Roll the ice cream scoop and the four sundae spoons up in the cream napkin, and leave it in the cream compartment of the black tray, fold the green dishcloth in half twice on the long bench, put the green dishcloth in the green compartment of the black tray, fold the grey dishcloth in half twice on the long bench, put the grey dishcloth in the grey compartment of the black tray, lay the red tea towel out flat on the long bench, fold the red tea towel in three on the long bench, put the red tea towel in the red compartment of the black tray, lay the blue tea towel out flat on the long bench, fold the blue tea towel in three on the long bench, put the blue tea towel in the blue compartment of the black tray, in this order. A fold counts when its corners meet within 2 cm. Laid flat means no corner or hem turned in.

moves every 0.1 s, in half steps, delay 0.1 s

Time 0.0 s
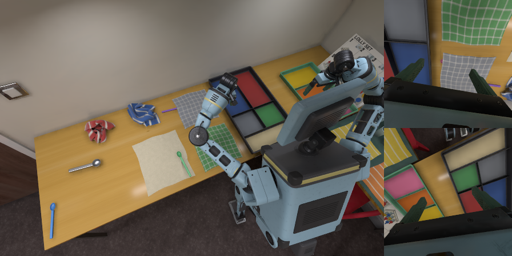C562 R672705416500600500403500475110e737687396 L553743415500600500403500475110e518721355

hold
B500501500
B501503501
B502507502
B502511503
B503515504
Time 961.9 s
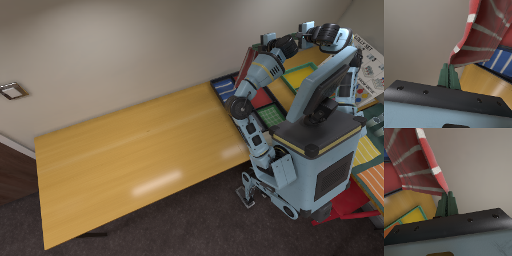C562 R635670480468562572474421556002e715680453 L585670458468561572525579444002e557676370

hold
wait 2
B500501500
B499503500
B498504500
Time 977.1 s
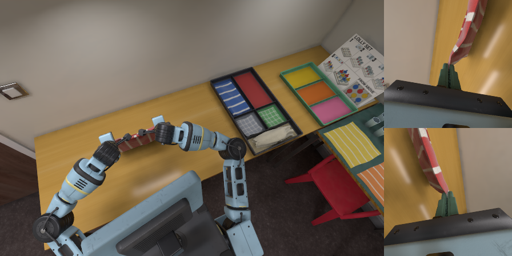C562 R468716366475579557468438572002e553702331 L416717343475579556532561428002e385701257

R513530462489500496500 L513532460490500494500
R514532463487500495500 L514532463488500493500
R516536463485500494500 L516534463487500495500
R516540463486500492500 L519538462485500494500
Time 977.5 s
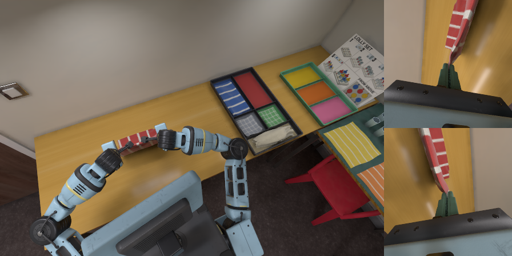C562 R471723358478584550466445577002e555704332 L419724335478584550534554423002e382704255

R514540465484500492500 L516538463483500493500
R512538464483500493500 L516536465483500493500
R514536463483500493500 L516536465483500493500
R520536465484500492500e510508502 L516536463484500492500
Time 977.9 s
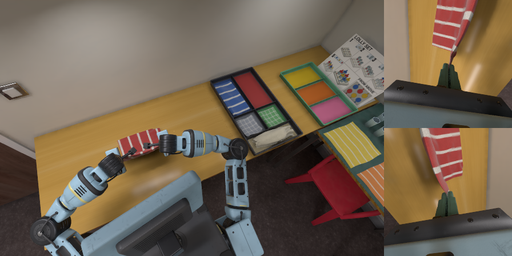C562 R474732350482590540463456582002e556708333 L423732327482590540536544418002e380707255

R520536465484500492500 L516534463484500492500
R516536463483500493500 L516536465483500493500
R514536463483500493500e508504501 L516538465483500493500e496500494
R516534465485500494500e510492497 L518538464484500492500e492492488
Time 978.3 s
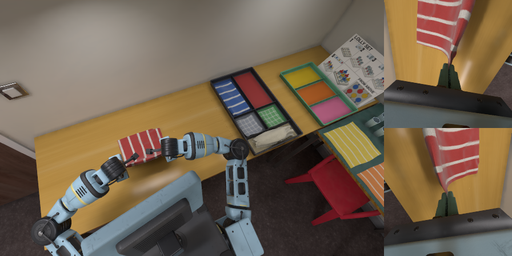C562 R478740342487595529461469587002e558710334 L427739319487595529539532413002e379710254

R516532465484500492500e509498499 L519536462484500492500e494500493
R516534463481500493500 L518536464481500493500
R514540465479500492500 L516538463479500492500
R513540466480500490500 L516538463480500490500
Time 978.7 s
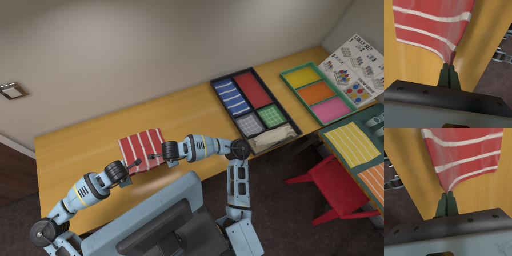C562 R481747334492598517460481590002e560711334 L430748311492598517540518410002e378711253

R512538464480500490500 L514538465480500490500
R512536464479500492500 L513538466481500493500
R515540467481500493500 L515540467481500493500
R515540467484500492500 L516540465482500491500
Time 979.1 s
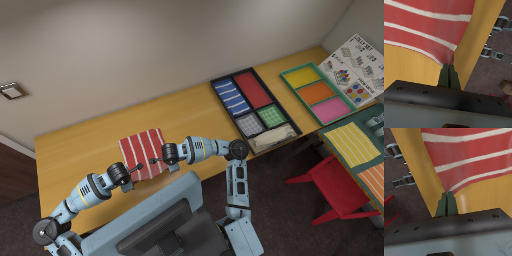C562 R484755326499600502459498591002e560716335 L434756303499600502541503409002e377716253

R513540466484500492500 L515538467484500492500
R512538468483500493500 L513534471485500494500
R511532476487500495500 L513526477487500495500
R508522484491500496500 L512520481491500496500
